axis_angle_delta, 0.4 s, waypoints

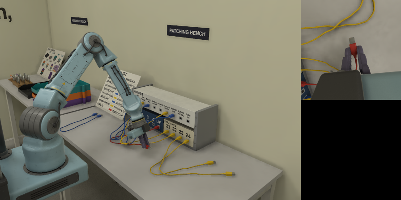R 486 -109 827, 8 -42 -91, -98 -18 0, 14. Base. Camera -250 -969 1446, 62 71 -33, 75 -66 0

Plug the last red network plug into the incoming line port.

position: 3.6 -1.7 3.7; rotation: 0.01 -0.01 1.00 24.6; gripper: 0.8
base: 0.0 0.0 0.0
